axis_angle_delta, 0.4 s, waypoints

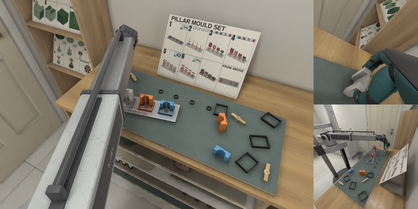R 604 646 82, -1 1 -100, 5 100 1, 51, tips 15 12 122, 23 78 123, 6 78 123, -8 29 70, -16 30 61. Base. Camera 158 -107 710, 46 49 -74, 70 -71 -3

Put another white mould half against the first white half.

position: -0.1 0.1 2.5; gripper: 3.6; thumb: 0.0 1.8 -0.4; index: -0.1 -1.0 -0.1; middle: 0.0 -1.1 -0.2; ring: 0.0 -0.1 -0.5; little: 0.0 0.0 -0.2
base: 0.0 0.0 0.0
